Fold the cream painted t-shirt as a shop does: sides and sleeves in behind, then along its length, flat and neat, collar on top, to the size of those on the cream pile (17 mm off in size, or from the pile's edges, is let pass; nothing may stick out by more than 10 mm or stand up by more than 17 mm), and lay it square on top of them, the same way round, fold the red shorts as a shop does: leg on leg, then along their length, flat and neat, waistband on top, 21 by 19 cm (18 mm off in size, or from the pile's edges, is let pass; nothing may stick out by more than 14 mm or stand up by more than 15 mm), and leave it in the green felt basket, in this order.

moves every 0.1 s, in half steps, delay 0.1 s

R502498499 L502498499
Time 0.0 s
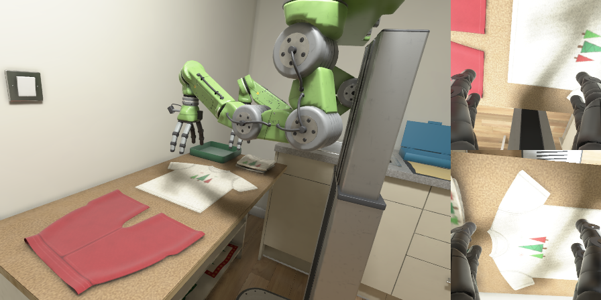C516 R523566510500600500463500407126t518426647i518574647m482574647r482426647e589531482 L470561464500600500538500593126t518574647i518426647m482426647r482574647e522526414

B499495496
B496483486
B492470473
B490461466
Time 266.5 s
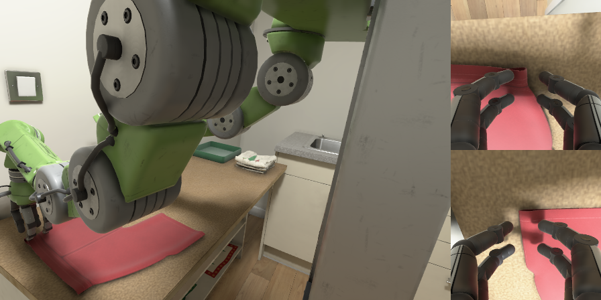C516 R399609457500600500585500447032t518476646i518524647m482524647r482476647e469535425 L379609390500600500416500554032t518524647i518476647m482476647r482524647e441550342

hold
hold
R504502498 L503502501
R504508500 L504508500
R507512501 L507512501
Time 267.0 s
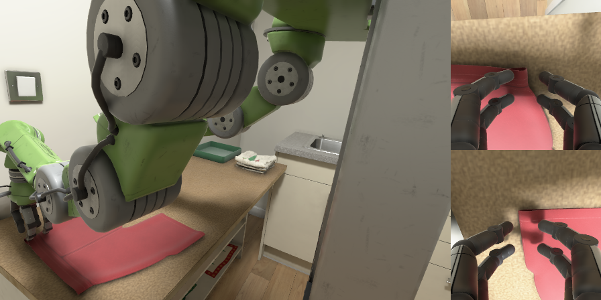C516 R399609457500600500585500447032t518476646i518524647m482524647r482476647e469535425 L379609390500600500416500554032t518524647i518476647m482476647r482524647e441550343

R507514501 L507514501
R507514501502502499500 L505514502
R506512499 L504514500498498501500
R506512499 L504514500
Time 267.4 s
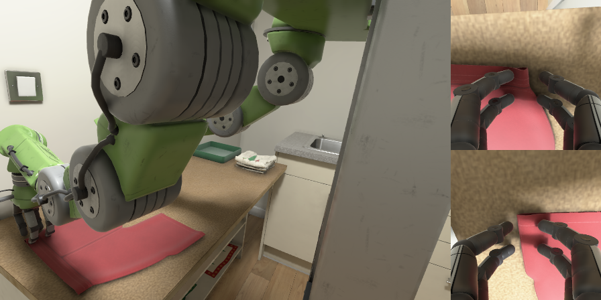C516 R400613458500600500584500446032t518476646i518524647m482524647r482476647e468535425 L380613390500600500416500553032t518524647i518476647m482476647r482524647e441551343

R505508497 L504512500
R505510497
Rm500501500 L504510498
L504508498
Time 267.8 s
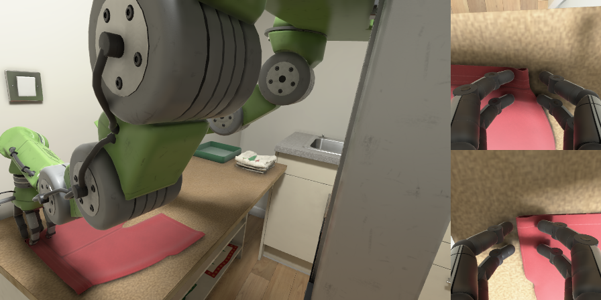C516 R400613458500600500584500446031t518476646i518523646m482523646r482476647e468534425 L380613390500600499415500553031t518524647i518477646m482476646r482524647e441551343

Rm500502501 Li500499501
L504510498
Ri500501501
Rt500501500i500498500m500499500r500503499 Lt500498499i500501500m500502500r500498499
R506506499t500508498i500489497m500489497r500513496 L506508499t500493498i500509498m500510498r500490497
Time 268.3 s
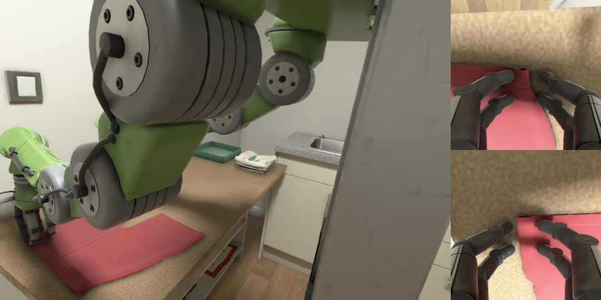C516 R400613458500600500584500446031t518476646i518523646m482523646r482476647e468534425 L380613390500600499415500553031t518524647i518477646m482476646r482524647e441551343

Rt500503500i500498500m500498500r500503500 Lt500497500i500502500m500503500r500497500
R505506497t500505498i500492498m500492498r500508498 L505508497t500495499i500508498m500508498r500492498
R505504497t500512496i500482494m500482494r500516494 Lt500501501i500499501m500499501r500502501
R505506497t500520491i500471486m500470486r500528486 L505506497t500498500i500502500m500503500r500497500
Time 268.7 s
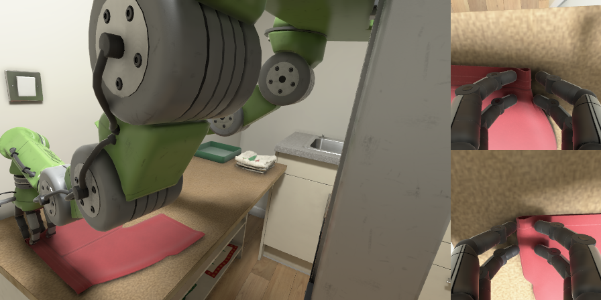C516 R401614457501600500584500446014t518484644i518514644m482515644r482487644e469536425 L381613390500600499415501553021t518518646i518481645m482481645r482517645e442552343

R505506497t500518493i500474488m500474488r500525488 L505506497t500493498i500510498m500511497r500490497
Ri500484493m500482492r500519491 Lt500499501i500501502m500501501r500499501
R507504496t500513495i500482492m500480491r500520490 L504506495t500499501i500501502m500501502r500500501
R507508496r500521490 L504506495t500499500i500502500m500502500r500498500
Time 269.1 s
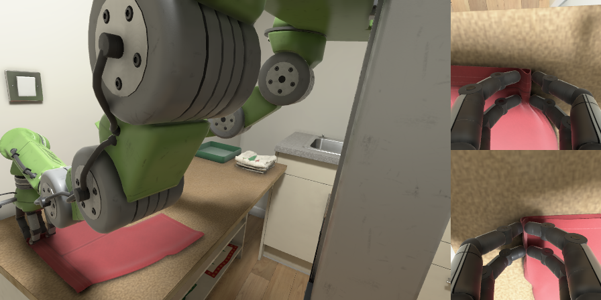C516 R401614457500600501584500446000t518490643i518506641m482508642r482492642e470537424 L381613390500600499415500553016t518516646i518485645m482485645r482515646e442552343

R507508496t500514494i500481491m500478489r500522489 L506508494t500487495i500515494m500516494r500483493
R509510495t500515493i500481490r500523488 Lt500479490i500526487m500526486r500471485
Ri500480490m500477488 L504508495t500481491i500526487m500526486r500473486
R509510495t500516493 Lm500523488r500476487
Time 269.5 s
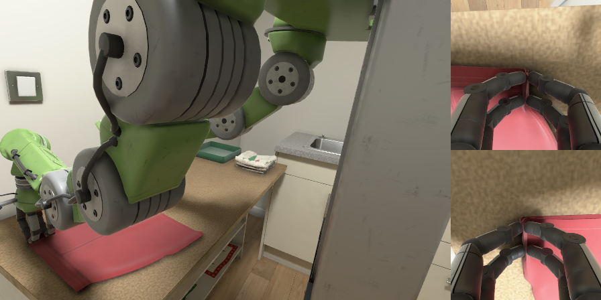C516 R401614457500600501584501446000t518490643i518505641m482508643r482492643e470538424 L382614390500600500415500553000t518508643i518492642m482492643r482507643e443553342

R511510494 L506506494t500485492i500521489
R512510493r500524487 L506508494500500500500t500484492i500521489
Ri500480489m500477487 L506508494r500476487
R508510493t500517492 L508508493
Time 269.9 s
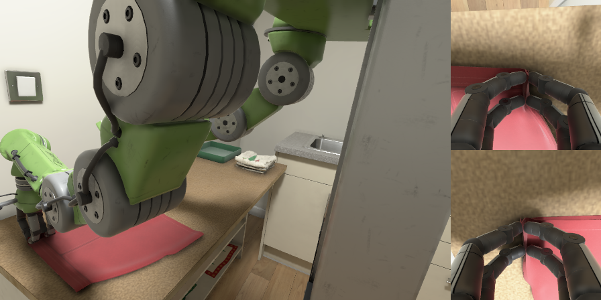C516 R402614457500600501584501446000t518491644i518505642m482507643r482492643e471539424 L382614389499600500415499553000t518508644i518493643m482492643r482508643e444554341

R510510493i500479489r500525487 Lm500523488r500475487
Rm500476488 L508510493
R510510493m500476487 L508510493i500522488
Ri500479488 Lm500523487
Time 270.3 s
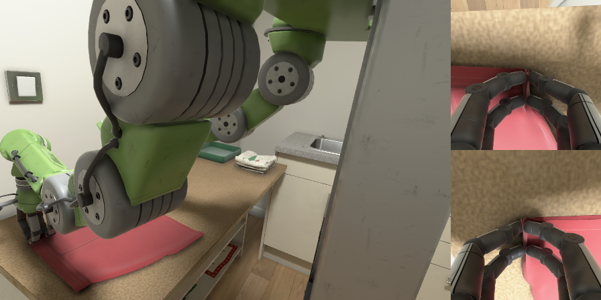C516 R402614457500600501584501446000t518490644i518505642m482507643r482492643e472540423 L383614389499600501415499553000t518508644i518493643m482493643r482508644e444554341

Rt500518491r500526486
Lt500483492r500474486
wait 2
Lt500483491i500523488m500524487
R510508493 L506508494
R510504493497498499500 L508506493497502499500
R509496495 L508502493
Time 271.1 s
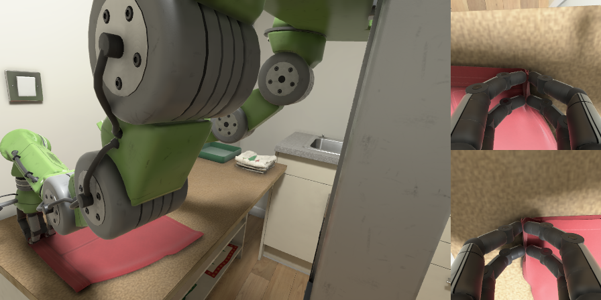C516 R403614457500600501584501446000t518490645i518505642m482507643r482492644e472541423 L383614389499600500415499553000t518508644i518493643m482493643r482508644e444554341

R509482495500498500500 L508494493500502500500i500523487
R509468495502500504500i500478488 L508486493502502504500r500473485
R511454492503500505500m500475486 L510476493503500505500t500482491
R517446489504500507500 L512468493504500507500m500525486
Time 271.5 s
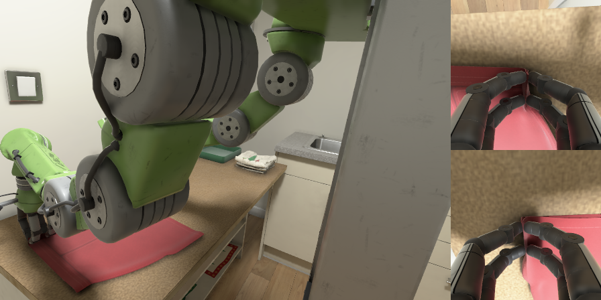C516 R403611456499600500585501447000t518491645i518505643m482508644r482492644e474543422 L384613388499600501416499554000t518508644i518493643m482493644r482508644e446555340

R518442488506500506500i500478487r500526485 L514466492504500507500
R522442486506500506500 L514468492504500507500t500482490i500524487
R525442484504500507500 L515470490506500506500
R529444482504500507500 L517470489506500506500
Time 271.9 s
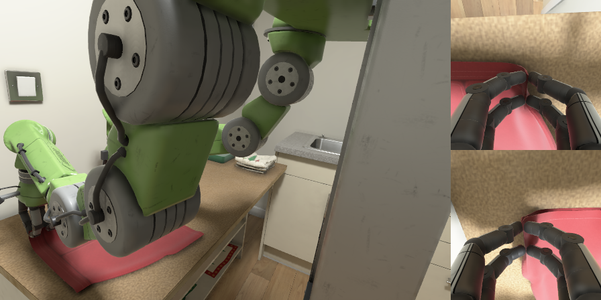C516 R407598454493600504584509447000t518490645i518505643m482508644r482492644e482547418 L386605387493600504416492553000t518508645i518493643m482493644r482508644e451558336

R532446480504500507500 L520472487505500509500
R535450477506498506500 L522472486505500509500
R540452474506498506500 L524474485504500507500
R544456472506500506500 L524474482504500507500
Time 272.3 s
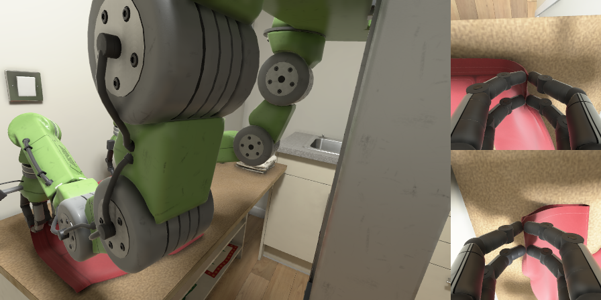C516 R414588450487599508584516448000t518490645i518505643m482508644r482492644e490550414 L390600385487599508416485553000t518508645i518493643m482493644r482508644e456560332

R546458471504500507500 L527478483504500507500
R549462469504500507500 L528480480504500507500
R551466468504500507500 L531482481504500507500
R554472466506500506500 L532484480505500509500
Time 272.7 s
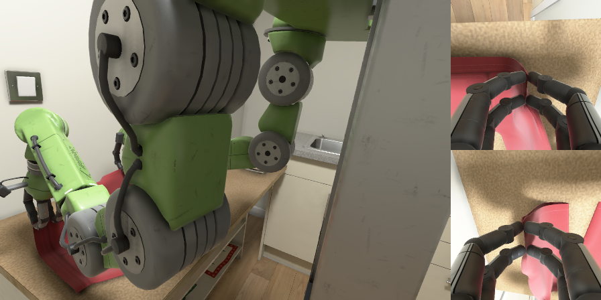C516 R423579444481597512583523448000t518490645i518505643m482508644r482492644e500553408 L395595381482598511418479552000t518508645i518493643m482493644r482508644e463563328

R557476462505500504500 L533486477505500509500
R559478461503500505500 L533488477506500506500
R559482461504500507500 L533490477506500506500
R558488464506500506500 L534494479504500507500
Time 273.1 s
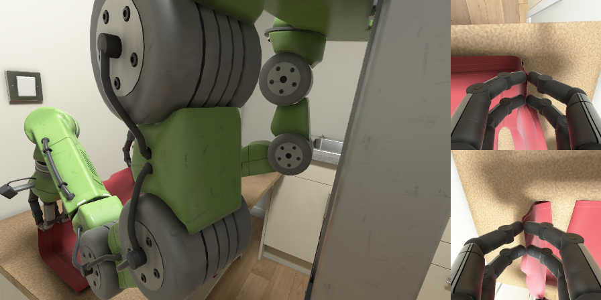C516 R435574437475596515581529449000t518490645i518505643m482507644r482492644e512555402 L402592377476596515419472551000t518508645i518493643m482493644r482508644e470566322

R554494466505500504500 L532498480504500507500
R547498470503500505500 L527498483503500505500
R540500476502500504500 L522500486503500505500
R529502482501500502500 L517500489
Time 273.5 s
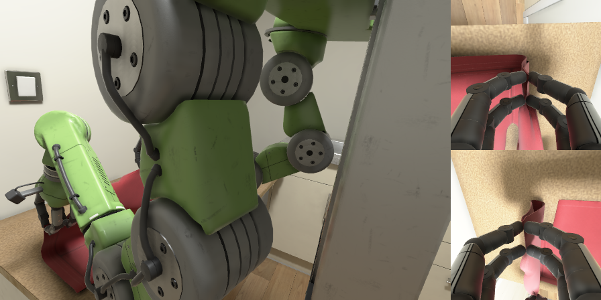C516 R445573430471594518580534450000t518490645i518505643m482507644r482492644e523558397 L407591373471594518420466550000t518508645i518493643m482493644r482508644e477568317

R520502487 L511502492501500502500
R511500492500500500500 L507500496
hold
hold
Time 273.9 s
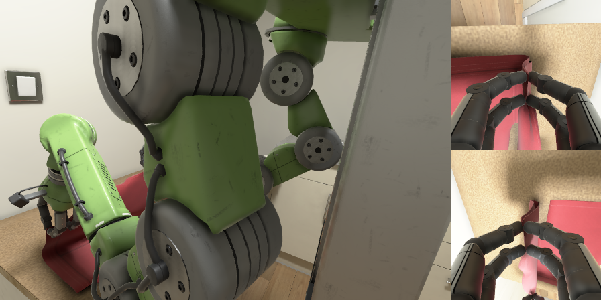C516 R448573428470594518579535450000t518490645i518505643m482508644r482492644e526559396 L409592372470594518421465550000t518508645i518493643m482493644r482508644e479569315

hold
L501498497
hold
R500500500
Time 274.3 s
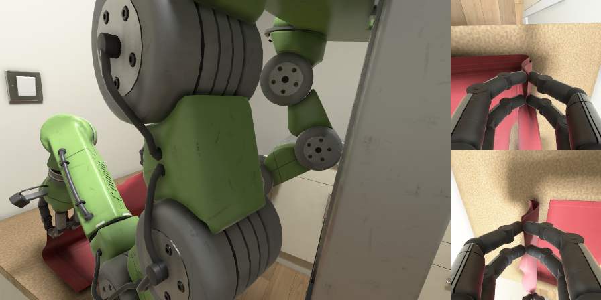C516 R448573428470594518580535450000t518490645i518505643m482508644r482492644e526559396 L409592372470594518421465550000t518508645i518493643m482493644r482508644e479569315

hold
hold
hold
hold
hold
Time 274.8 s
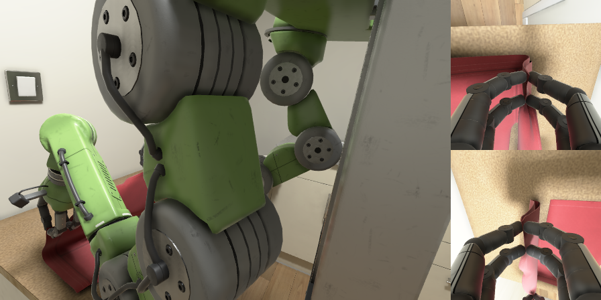C516 R448573428470594518580535450000t518490645i518505643m482508644r482492644e526559396 L409592372470594518421465550000t518509645i518494643m482493644r482508644e479569315

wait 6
R505500497503500501500 L504500500
R511500494 L506500499
R518502488501500502500 L511500494503500501500
R527506483502500504500 L517500489505500504500
R536510478504500507500 L522504486504500507500t500481490
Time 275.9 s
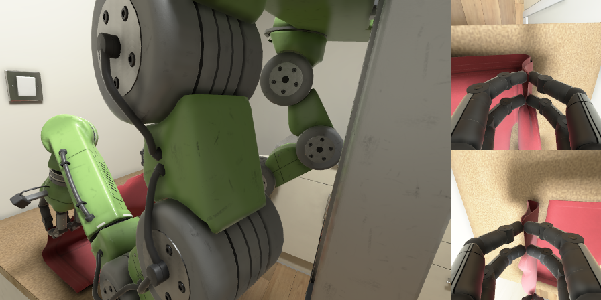C516 R450574427469593519579536451000t518490645i518505643m482508644r482492644e530560395 L411592372470593519421464550000t518509645i518494643m482493644r482508644e481570313

R542514473504500507500 L525506484504500507500
R546516471504500507500 L529508482504500507500
R546520471506500506500 L528508480505500509500r500472485
R544522472506500506500 L526510481505500509500
